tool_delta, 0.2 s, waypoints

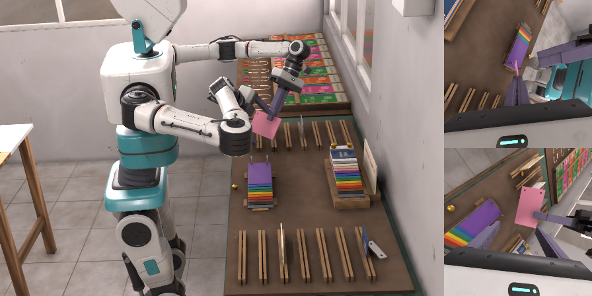R 73 829 1748, 46 74 48, 53 -67 52, 100. L 117 843 1839, -44 81 -38, -67 -58 -46, 2. Base. Camera 1039, -3 46 89, 100 7 0

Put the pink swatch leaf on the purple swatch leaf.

R520508512494502496500 L528510506489506488498 B500500500
